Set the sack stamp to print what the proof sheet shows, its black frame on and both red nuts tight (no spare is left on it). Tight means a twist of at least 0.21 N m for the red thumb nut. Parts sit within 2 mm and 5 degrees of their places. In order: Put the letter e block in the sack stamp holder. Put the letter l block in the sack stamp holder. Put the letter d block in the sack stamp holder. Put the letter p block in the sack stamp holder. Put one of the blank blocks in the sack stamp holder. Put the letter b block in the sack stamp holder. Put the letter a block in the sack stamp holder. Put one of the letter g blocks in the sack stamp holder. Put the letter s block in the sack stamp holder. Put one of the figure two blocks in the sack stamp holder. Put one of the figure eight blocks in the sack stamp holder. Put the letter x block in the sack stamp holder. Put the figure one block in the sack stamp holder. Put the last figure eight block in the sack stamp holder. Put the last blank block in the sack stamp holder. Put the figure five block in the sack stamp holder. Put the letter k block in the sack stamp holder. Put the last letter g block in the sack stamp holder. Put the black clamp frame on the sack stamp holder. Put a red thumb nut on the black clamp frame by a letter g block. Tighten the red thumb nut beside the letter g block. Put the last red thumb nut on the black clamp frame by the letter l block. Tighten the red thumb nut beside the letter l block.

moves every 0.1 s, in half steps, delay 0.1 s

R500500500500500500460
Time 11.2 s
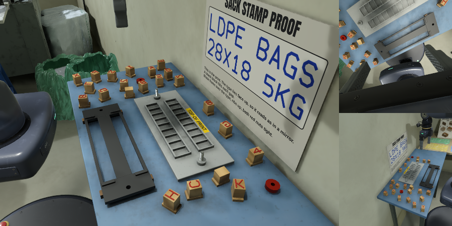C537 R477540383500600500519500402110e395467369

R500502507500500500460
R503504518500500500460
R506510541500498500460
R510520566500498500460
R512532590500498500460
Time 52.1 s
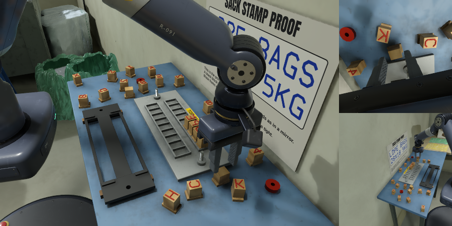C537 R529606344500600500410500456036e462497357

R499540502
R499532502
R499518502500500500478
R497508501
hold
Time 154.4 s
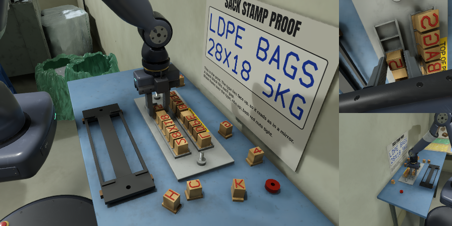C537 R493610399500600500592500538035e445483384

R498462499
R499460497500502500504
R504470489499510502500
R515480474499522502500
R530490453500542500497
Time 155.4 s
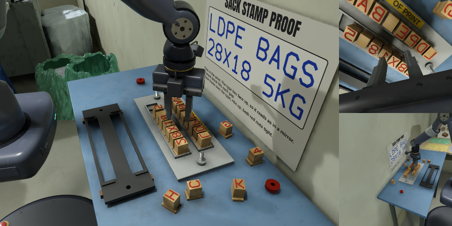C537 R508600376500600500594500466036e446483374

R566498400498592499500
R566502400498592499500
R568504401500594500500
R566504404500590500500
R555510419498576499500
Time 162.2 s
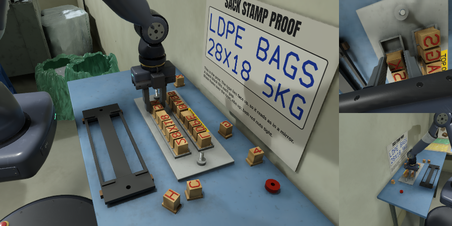C537 R490611405501600499593500538035e444483388

R500472500
R498462499
R501456498500502500504
R509466493502508501500
R519480488503518502497
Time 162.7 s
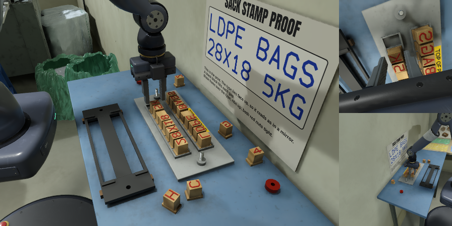C537 R490603405501600499593500537039e439480386

R540492479503536502500
R560498473506552501500
R576500466509564501500
R588498461510574499500
R589500460510576499500
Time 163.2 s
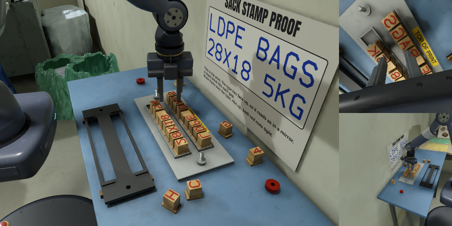C537 R503601399500600504600500500036e445483382

R587502459509576496500
R590504458509576493500
R587504459509574493500
R577508464506564494500
R564510470504552493500
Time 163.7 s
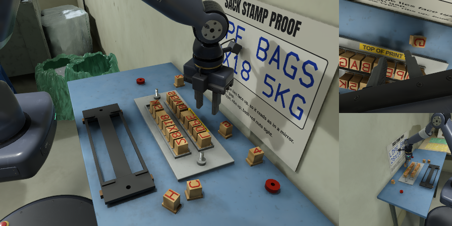C537 R528602389508599510575500434036e456491376

R539508481503534495500
R522504487502520497500
R509500493
hold
R498500499498500499500
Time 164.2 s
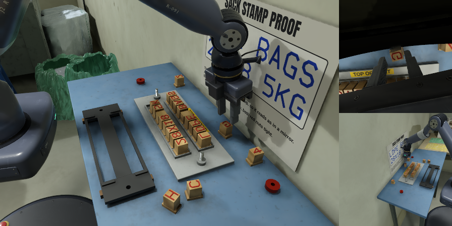C537 R538604384515598510553500415036e461496374

hold
R497498501500500500500
R497500501
R498510499
R498522499
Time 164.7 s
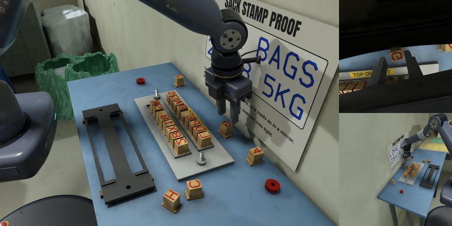C537 R538604384515598509553500415036e461496374

R498532499
R498536499
R498532499
R499520497500500500478
R499508497
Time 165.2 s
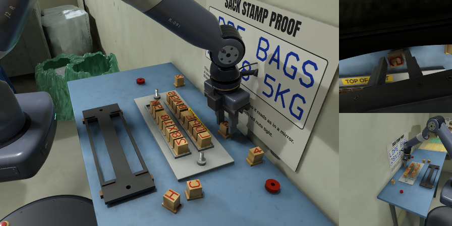C537 R538612384515599509553500415036e465500374

R498502499
hold
R498496499
R498486499
R498472499
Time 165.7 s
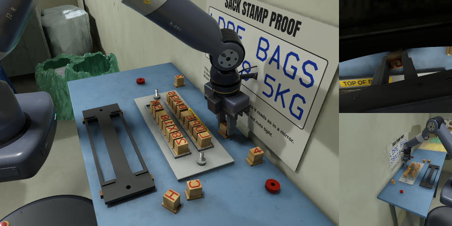C537 R538613383514599509553500415025e466500374

R500456500
R500446500501502498500
R490448506501510498500
R475456511503522499500
R454472524504542498500
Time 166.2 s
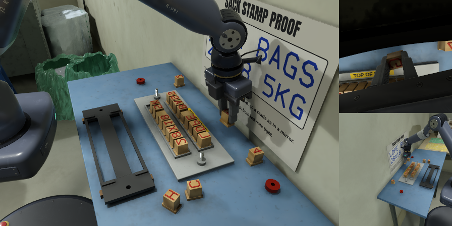C537 R538602384516598509550500413025e460495374

R437482532506562494500
R423490540507574492500
R420496541507578492500
R420498541507578492500
R423498540504576493500
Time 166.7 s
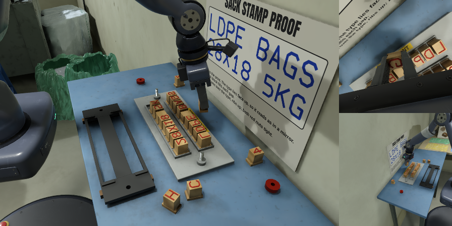C537 R521598393524597502496503400025e446483380

R427498538502572492500
R429498537501570491500
R428500539501572491500
R431502538500570493500
R436504534500566493500
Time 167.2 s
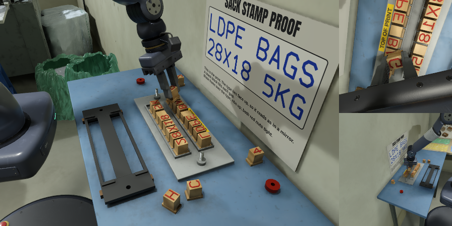C537 R501598404528595485435508425025e435478388

R444504527499556495500
R457504521498540496500
R474502513499524497500
R489500503
hold
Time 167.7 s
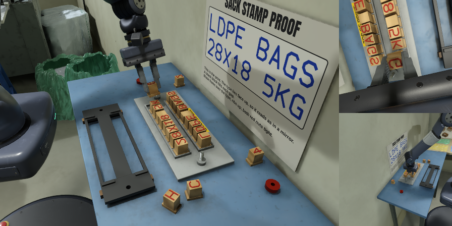C537 R488599411524593472409511460025e431479396

hold
R498498499500502500500
hold
hold
R499514497
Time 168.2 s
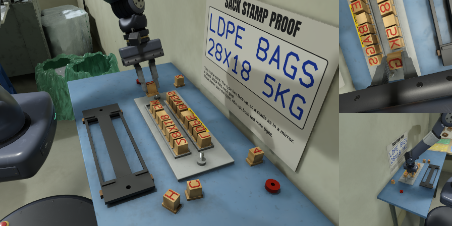C537 R488599411523593472408511461025e431479396

R498530496502498501500
R499534495
R500532496
R499524497
R497516498
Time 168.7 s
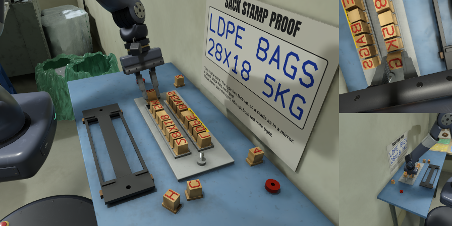C537 R488606411523593472409511461025e435482398

R493508500
R493504500503500502500
R497506498509500512500
R500508496515502523500
R500508496513500517500
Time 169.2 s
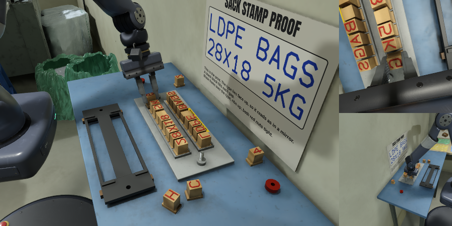C537 R487608411520595475409509461025e437483398

hold
R497500498502500501500
hold
R498498499501500503500
R498502499504500509500
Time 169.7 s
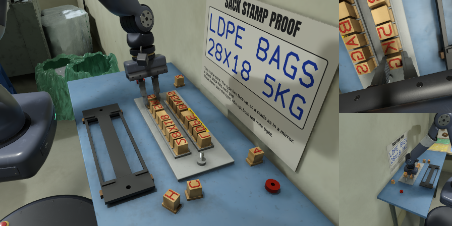C537 R488610410513597481408505461025e439483396

R501506498508500514515
R501506498508500510510
hold
hold
R498496499
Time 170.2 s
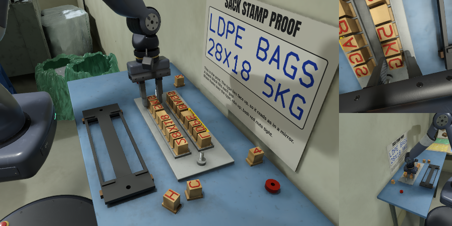C537 R488611410506599485408500462035e441484395

R498486499
R498472499
R498462499
R499460497500500500540
R493468489500500500540
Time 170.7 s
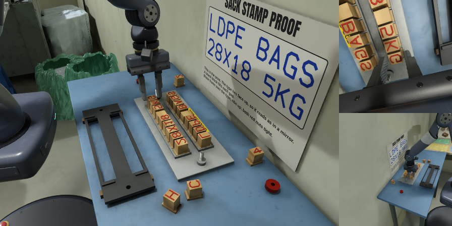C537 R488604410507599485408500462035e438481393

R485478477502500501540
R473490456505500503540
R463496434507500504540
R452498416510500503540
R446500407510500503536
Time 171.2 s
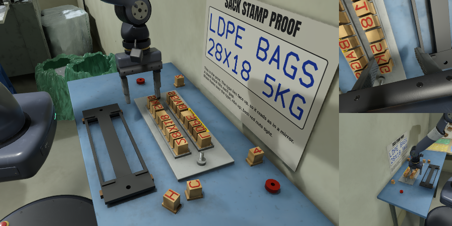C537 R480601396504599491408500461083e429475383

R445504405509500505500
R448508404509500505500
R456512421509500505500
R463514436507500504500
R476510458
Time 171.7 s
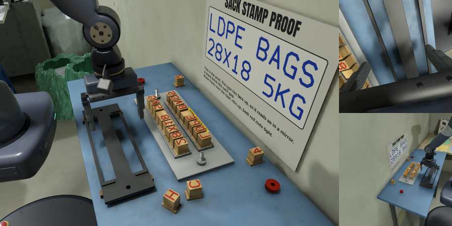C537 R468603376501600499408500461110e424472373

R486506476502500501500
R495502488
R499500495
hold
hold
R498514499
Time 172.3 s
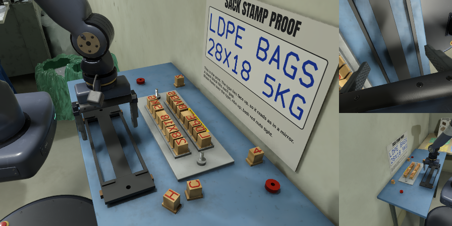C537 R465604371500600500408500461110e423472370

R498528499
R500538500
R500540500
R500534500
R498522499
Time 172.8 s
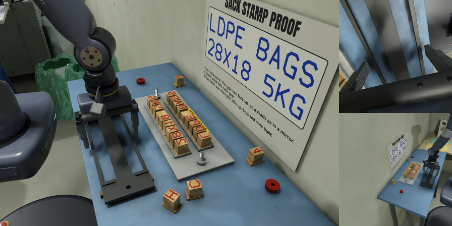C537 R465612371500600500408500461110e432475370

R498510499
hold
R500500500
R500500500500500500482
hold
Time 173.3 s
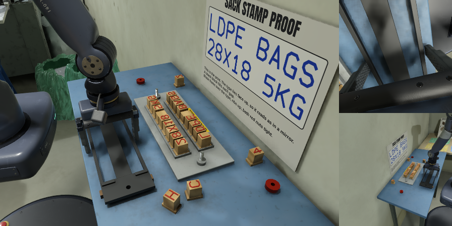C537 R465615371500600500408500461108e436477370

hold
hold
R498498499
R498488499
R498476499
R500462500
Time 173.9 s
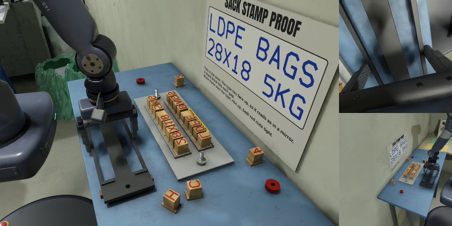C537 R465613371500600500408500461104e435476370

R502454501
R510456503
R523462509
R542474520
R563484530
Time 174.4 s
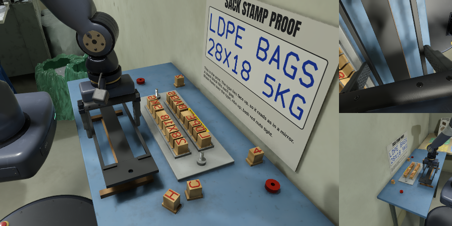C537 R468603372500600500408500462104e424472370

R582492539
R594496546
R596500545
R593500543
R580500538
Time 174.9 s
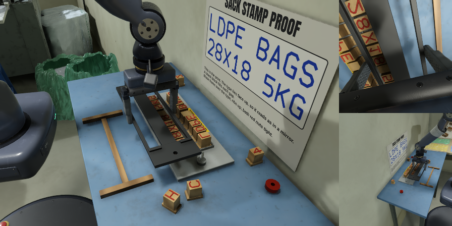C537 R492602384499600500408499461104e437477375

R562500529
R538498518
R522498510
R509500505
R503502502
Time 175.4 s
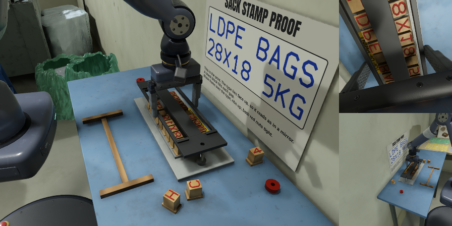C537 R505602390500600500408500461104e446483379

hold
R500500500
hold
R498498499
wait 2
R498502496
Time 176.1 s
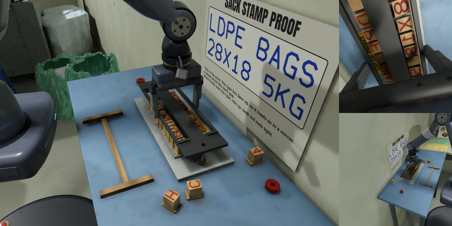C537 R505603390500600500408500461104e447484379

R498508496500502500500
R497508498
R498506499
hold
R500500500
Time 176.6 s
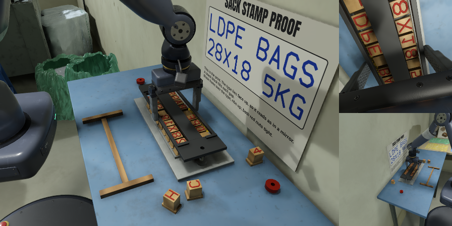C537 R505605390500600500407500462104e448485379

R498500499
R497500498
R498500499
R500500500
R498500499
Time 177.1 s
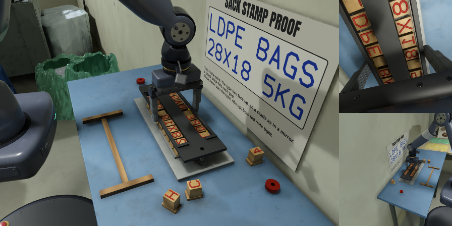C537 R505606390500600500407500462104e448485379

R497502498
hold
R497504501
hold
R497504498
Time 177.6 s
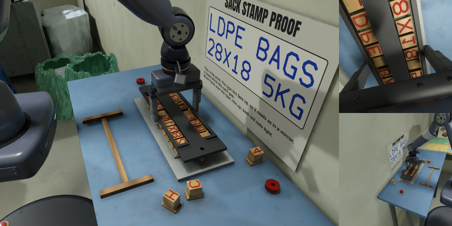C537 R505606390501600500407501462104e448485379

R497504498
hold
hold
R496496500
R496486500
R498478499
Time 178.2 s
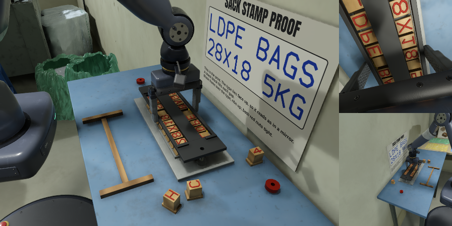C537 R504606390500600500407500462104e448485379

R501476498
R501484498
hold
hold
hold
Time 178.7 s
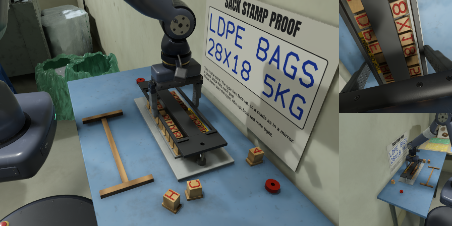C537 R505602390500600500407500462104e446483379

R500502500503498499500
R500506500
R499510497
R499508497
R498506499
R498504499
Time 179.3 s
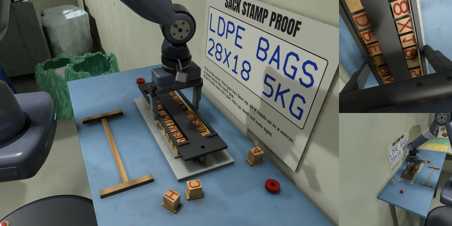C537 R505604390500600501408500461104e448484379

hold
hold
R497498498
R498500499
R500502500
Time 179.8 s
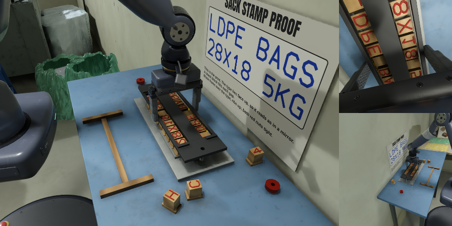C537 R505605390500600501408500461104e448485379

R501502498
hold
R498498499
R497498501
R497500501
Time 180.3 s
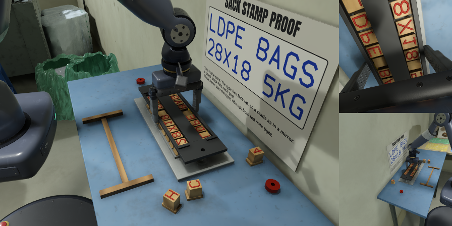C537 R505606390500600501408500461104e449485379

hold
R498500499
hold
hold
hold
R498506499
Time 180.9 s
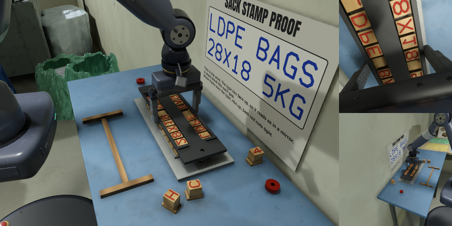C537 R505607390500600502408501462104e449485379

R499514497
R500516500
R500516500
R498512499
R498508499500500500500
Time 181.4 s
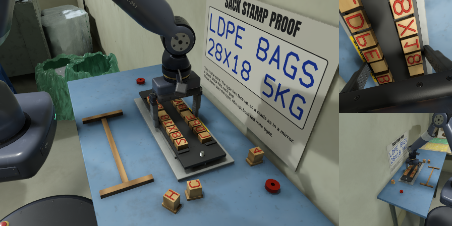C537 R505611390500600501408500462104e451487379

R498504499
R498502499
hold
hold
hold
R498500499500500500514
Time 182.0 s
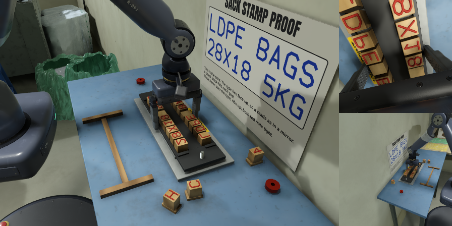C537 R505612390500600501408500462104e452488380

hold
hold
hold
R498490499
R498476499
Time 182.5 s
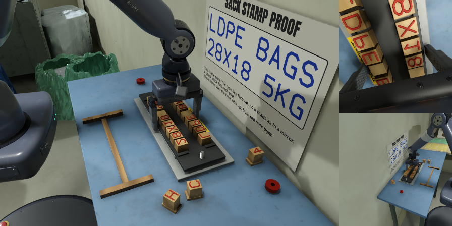C537 R505612390500600501408500462110e452488380

R497462498
R498452499
R495454504500494500460
R493468512500486500460
R485482529500468500460
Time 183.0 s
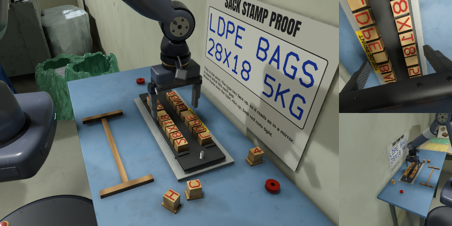C537 R504602391500600501409500459100e446484379

R476492549500446500460
R469496565500428500460
R463498574500416500463
R459500581500408500500
R456502586500404500500
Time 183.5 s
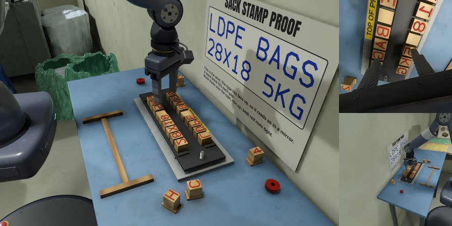C537 R497600406500600500449500414055e442482385

R458500587500404500500
R459498585502406501500
R460498583502406501500
R460498583500404500500
R460500583500406500500
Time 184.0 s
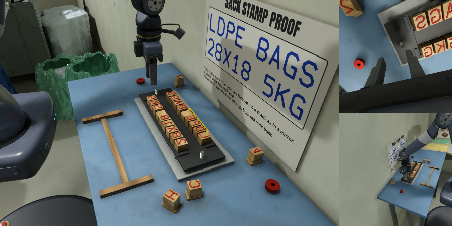C537 R486601430500600499536500407041e437482396

R458502587502404501500
R462506575502414501500
R468512562503428499500
R476512544503448499500
R485508529502468501500
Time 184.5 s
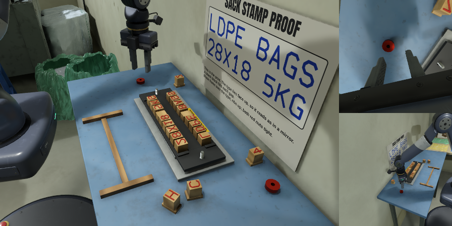C537 R476603450500600500591500459041e433484407

R492504514500484500500
R497500505500494500500
hold
hold
hold
hold
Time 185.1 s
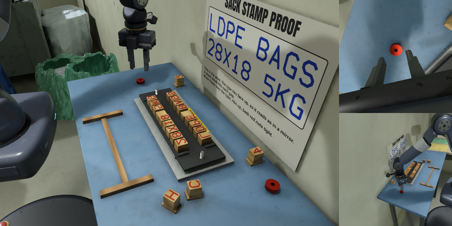C537 R475604454500600500595500470041e433486410

hold
R500498496
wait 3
R498514499500482500500
R498532499500466500500
R498544496500468500500
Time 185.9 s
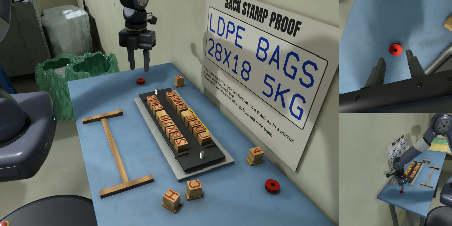C537 R475605453500600500597500475041e434486410

R499548497500478500500
R499538497500488500500
R499522497501496498475
R499508497
hold
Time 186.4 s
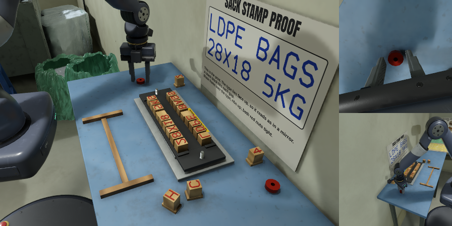C537 R475615453500600500600500493037e438491414

hold
R499496497
R499486497
R497472498
R497456498
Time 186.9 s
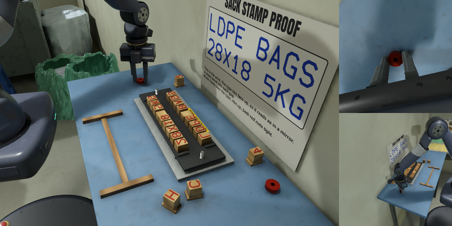C537 R475615453501600500600499492027e437491414

R499448497
R502448492502492501500
R505458487499480502500
R510474478499462502500
R518484469500444500500
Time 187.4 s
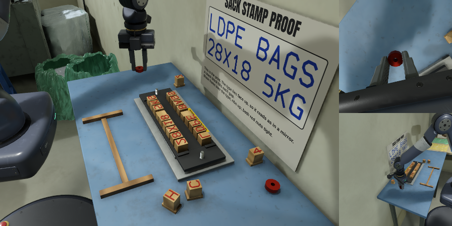C537 R475603452500600500600500499027e433485408

R523492458500430500500
R525496454500422500500
R525498454500418500500
R526498452500416500500
R524498451501416498500
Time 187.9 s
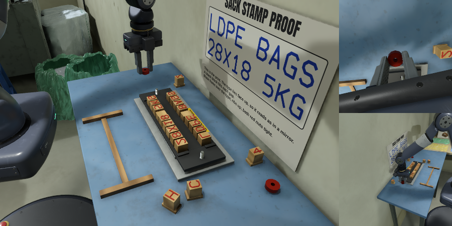C537 R481601442500600500580500560027e435483402

R524500451501416498500
R524500451498416499500
R521500452498418499500
R518502462500430500500
R516504470500444500500
